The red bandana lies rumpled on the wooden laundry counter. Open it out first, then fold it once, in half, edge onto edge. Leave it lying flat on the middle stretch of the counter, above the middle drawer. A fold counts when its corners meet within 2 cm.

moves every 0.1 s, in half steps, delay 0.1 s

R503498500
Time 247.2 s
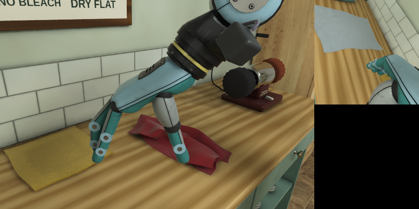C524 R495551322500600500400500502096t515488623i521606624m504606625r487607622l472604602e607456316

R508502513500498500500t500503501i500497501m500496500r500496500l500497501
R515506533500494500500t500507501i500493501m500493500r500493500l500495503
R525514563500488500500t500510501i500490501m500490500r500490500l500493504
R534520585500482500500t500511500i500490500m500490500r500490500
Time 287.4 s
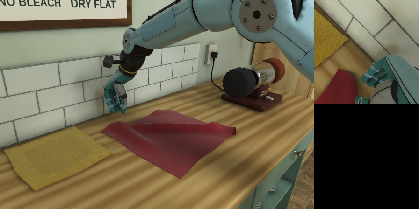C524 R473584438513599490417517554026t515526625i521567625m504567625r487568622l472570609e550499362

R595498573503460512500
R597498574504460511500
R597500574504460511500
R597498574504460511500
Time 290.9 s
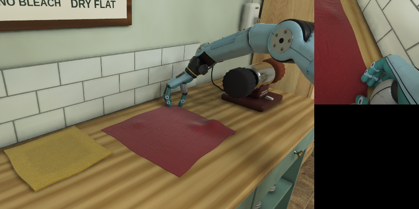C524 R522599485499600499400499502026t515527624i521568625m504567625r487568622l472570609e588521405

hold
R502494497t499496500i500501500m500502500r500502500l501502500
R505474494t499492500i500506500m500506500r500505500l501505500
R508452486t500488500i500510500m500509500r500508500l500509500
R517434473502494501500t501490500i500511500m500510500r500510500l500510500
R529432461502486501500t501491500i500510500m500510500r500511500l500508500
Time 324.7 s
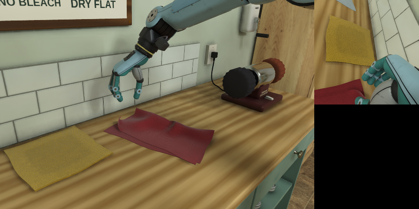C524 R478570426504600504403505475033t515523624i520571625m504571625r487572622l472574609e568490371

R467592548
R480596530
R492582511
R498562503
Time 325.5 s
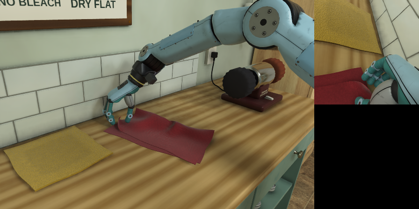C524 R471595436500600500403500476033t515523624i521571625m504571625r487572622l472574609e562510384

hold
Rt500502500i500498500m500498500r500498500l500498500
Rt500505500i500495500m500495500r500495500l500494500
Rr500495500
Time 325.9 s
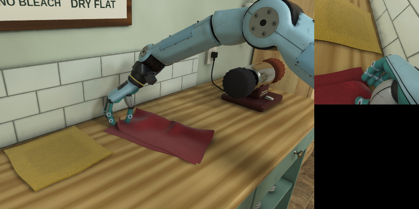C524 R471595436500600500403500476031t515524624i521570625m504569625r487570622l472573609e561510384

Rt500505500i500495500m500495500r500495500l500495500
Rt500504500i500495500m500495500r500495500l500495500
Rt500504500i500495500m500495500r500495500l500495500
Rt500504500i500495500m500495500r500495500l501495500
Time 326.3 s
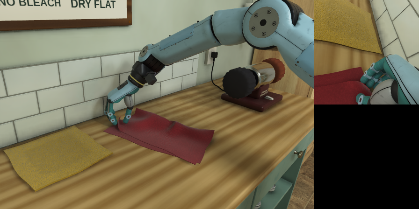C524 R471595436500600500403500476018t515530624i521563625m504563625r487564622l472565609e561510384

Rt500504500i500495500m500495500r500495500l501495500
Rt500504500i500495500m500495500r500495500l500495500
Rt500504500i500495500m500495500r500495500l500496500
Rt500505500i500494500m500495500r500495500l500496500
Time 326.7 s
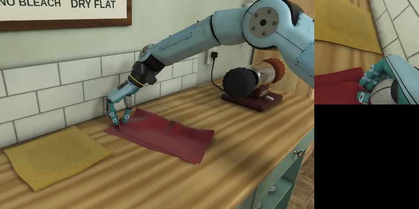C524 R471595436500600500403500476007t515535624i521557626m504557626r487557622l472559609e561510384

Rt500505500i500494500m500495500r500495500l500495500
Rt500505500i500494500m500494500r500494500l500495500
Rt500506499i500493498m500494499r500494500l500495500
Rt500508499m500494499l500495500
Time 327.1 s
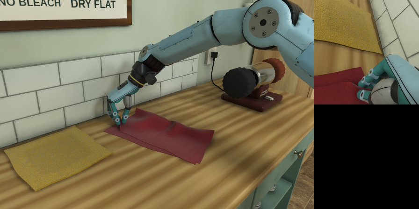C524 R471595436500600500403500476000t515537626i522553626m504552627r487551622l472553609e561510384

Rt501514496i499493498m500496498
Rt502524492i498490496m500493496
Rt503530488i498487494m500492495
hold
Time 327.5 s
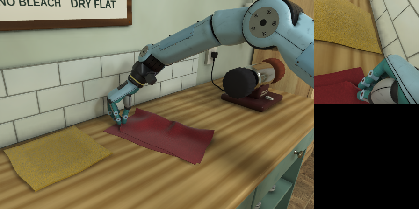C524 R471595436500600500403500476000t515536626i522550626m504550626r487547622l472549609e561510384

hold
Ri494487495
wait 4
R504494498
hold
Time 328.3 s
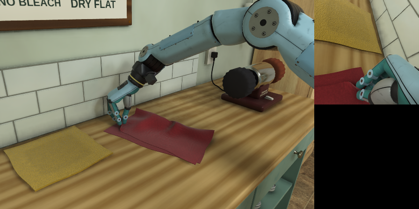C524 R471595436500600500403500476000t516536626i526549625m503551626r487547622l472549609e561510384

hold
hold
R505476496500500493500
R511454496503500485500
R516430492504500478500
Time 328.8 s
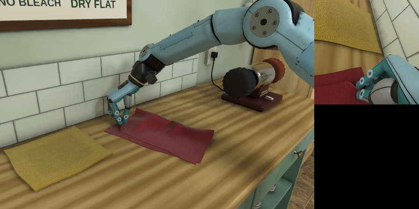C524 R472594436501600500403501476000t516536626i526549625m503551626r487547622l472549609e561509384

R520420493506502475500
R519426494506502475500
R516438495505500479500
R511462496502500487500
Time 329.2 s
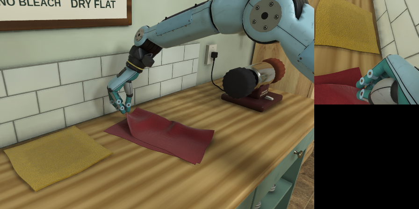C524 R475582435514599503404515477000t516536626i526549625m503551626r487547622l472549609e559505378

hold
hold
hold
hold
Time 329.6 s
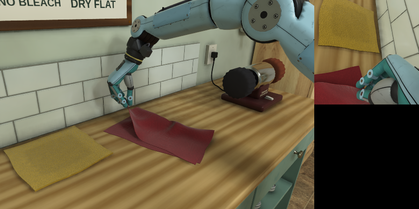C524 R476578435520598504405520477000t516536626i526549625m503551626r487547622l472549609e557504376

hold
R505480486501500496500
R509462477502500494500
R510450470503498492500
R510452473503498492500
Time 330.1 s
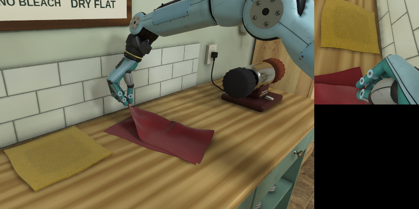C524 R477575433522597505405523477000t516536626i526549625m503551626r487547622l472549609e557503375

R507468480
R506482489501500496500
R504492495
hold
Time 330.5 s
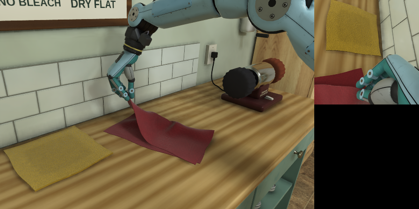C524 R478570430526596506406526477000t516536626i526549625m503551626r487547622l472549609e558499371

hold
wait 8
R490512490
R476530482
R461548476500500503500
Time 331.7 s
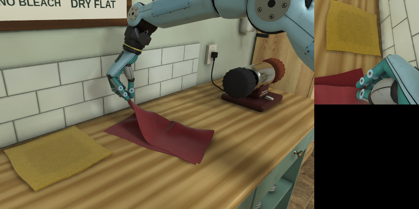C524 R478570430526596506406526477000t516536626i526549625m503551626r487547622l472549609e557500371

R458554476
R460560480501500506500
R464564488498500509500
R469568495499500512500e484532511
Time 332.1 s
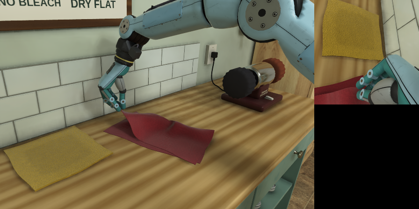C524 R471579427524597506406525477000t516536626i526549625m503551626r487547622l472549609e553504371

R475568504498500513500e490534517
R481562506497500515500e495532521
R488552509497500515500
R495534506
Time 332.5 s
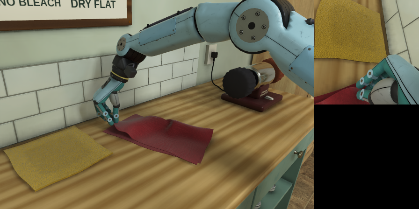C524 R465592427518598505404518477000t516536626i526549625m503551626r487547622l472549609e551510374

hold
hold
R501496498
hold
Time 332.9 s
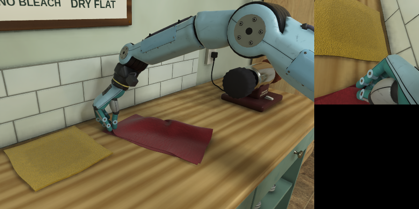C524 R464596428513599503404514476000t516536626i526549625m503551626r487547622l472549609e551512376

R500496497
R497500498499500502500
R492502497499500504500
R494502498
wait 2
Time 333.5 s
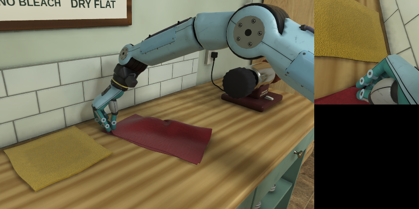C524 R463597428512599503404512476000t516536626i526549625m503551626r487547622l472549609e551513377

hold
Rt501525490i494490496m502494497r500502500l500502501
Rt500509496i496501499m501506499r500507500l498511501
Rt499490499i498515501m501516500r499518501l499522501
Rt500484499i500521500m500519500r500520500l501523500
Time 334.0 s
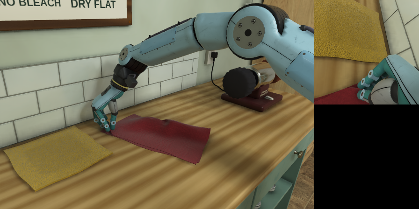C524 R463597428512599503404512476003t515537625i522553626m504557626r487555622l470560610e551513377

Rt500482499i499521498m500515499r501514500l502514499
Rt500490500i498513499m500509500r501509499l502507499
Rt500497500i499505500m500504500r500506500
Rr500504500
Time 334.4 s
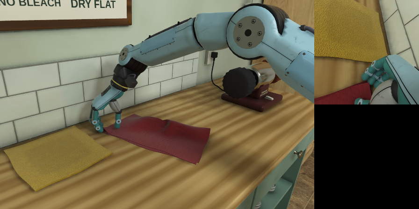C524 R463597428512599503404512476038t515520624i521573625m504573625r488571622l473575610e551513377

hold
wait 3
R494478495499502502500
R488460493498500506500
R504436495497498508500
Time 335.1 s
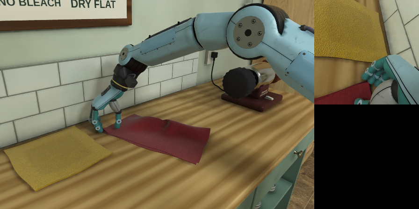C524 R462597428511599503403512477038t515520624i521573625m504573626r488574622l473576610e551513377

R534428501498492509500
R575438506497486508500
R605456506498480506500
R624470507496478505500
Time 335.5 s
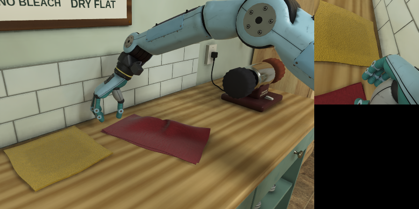C524 R468585428506600502404506472038t515521624i521573625m504573626r488574622l473576610e560503378

R630474506498476506500
R628476508498476506500
R628478508498476503500
R624478507498476503500
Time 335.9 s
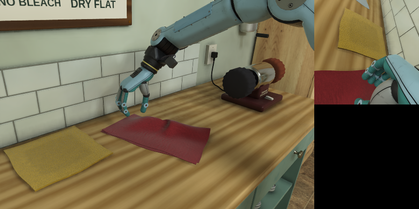C524 R487582429503600501408503460038t515521624i521573625m504573626r488574622l473576610e572495380

R617478507498478503500
R598482505498482503500
R574484505499486502500
R544492500
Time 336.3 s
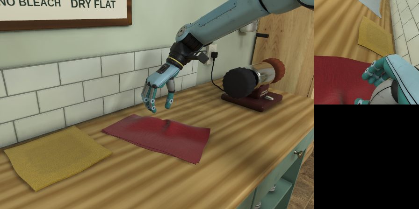C524 R507579431500600501414501448038t515521624i521573625m504573626r488574622l473576610e585489381

R522494501500496500500
hold
hold
hold
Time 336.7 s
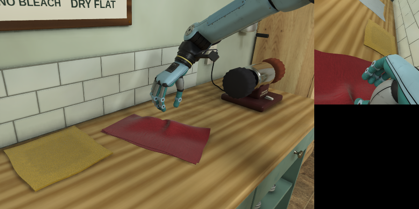C524 R512578431500600500416500445038t515521624i521573625m504573626r488574622l473576610e588488381

R500500500500514500500t500499500i500501500m500501500r500501500l500501500
R496504502500528500500t500495500i500504500m500505500r500505500l500504500
R495508504500540500500t500492500i500508500m500508500r500508500l500508500
R492508504500542500500t500490500i500510500m500510500r500510500l500509500
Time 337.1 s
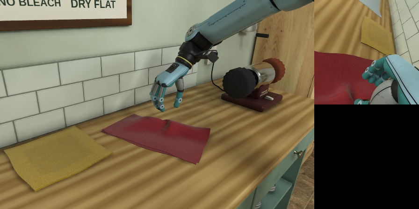C524 R512579432500600500412500453044t515518624i521576626m504576626r488577622l473579610e588487381

R494508505500544500500t500489500i500511500m500510500r500511500l500508500e495480476
R492506504500544503500t500489500i500510500m500510500r500510500l500506499
R494508505500544503500l500505499
R494508505502542501500l500504499
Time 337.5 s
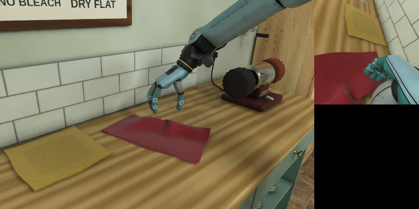C524 R510581433500600499402500478070t515505625i521589626m504589626r488590622l473589609e587484377

R494508505502542501500
R492508504502542501500
R494508505502544501500
R494508505500544500500
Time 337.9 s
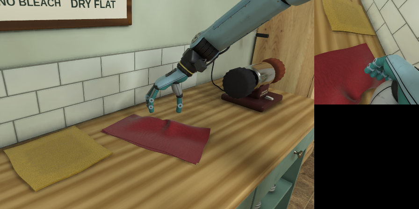C524 R509583434499600500400499503074t515502625i521591626m504591626r488591622l472593608e587481374

R494508505500542500500
R494508505500542500500
R495508504502542501500
R495510504502542501500
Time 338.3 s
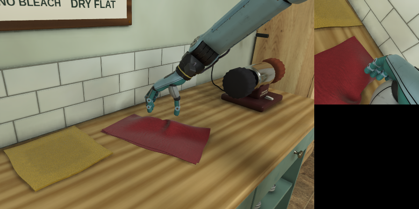C524 R507585436499600500405499532074t515502625i521591626m504591626r488591622l472593608e584479369

R495520506502536501500
R498534509500526500500
R502544511500516500500
R504544511
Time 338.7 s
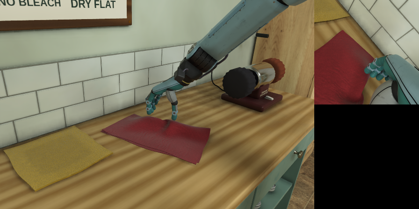C524 R507589437499600500412499547074t515502625i521591626m504591626r488591622l472593608e581480368

R504532505
hold
hold
hold
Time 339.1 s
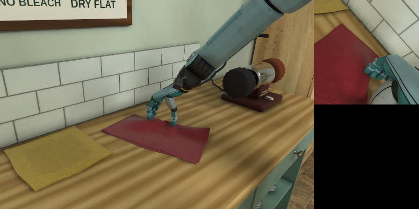C524 R507594438499600500413499549074t515502625i521591626m504591626r488591622l472593608e581482371

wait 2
R503504500
R503510500
R503514500502500501500m501500499
R503514500
hold
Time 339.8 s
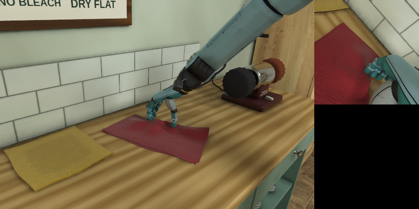C524 R507596439499600501413499549074t515502625i521591626m504592625r488591622l472593608e581483373

hold
hold
Rm500500501
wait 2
R501500498
hold
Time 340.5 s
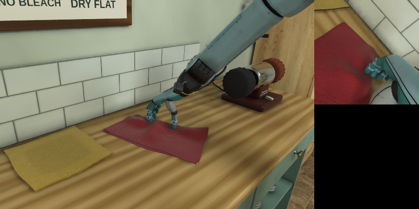C524 R507597439498600501413498549074t515502624i521591626m504592625r488591622l472593608e582484374

Rm499499500
hold
R502498497
R502500497
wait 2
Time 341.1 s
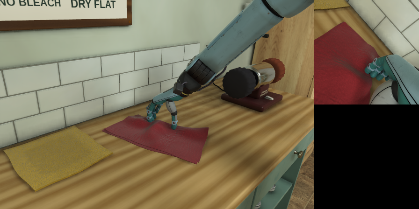C524 R507598439498600501413498549074t515502624i521591626m503591625r488591622l472593608e583484375

Rm501500500
hold
hold
hold
R501500498
hold
hold
Ri499501500
R501500498
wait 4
R502500497t500496500i500505499m500504500r500505500l500504498
Rt500493500i501510499m500508500r500508500l500507497
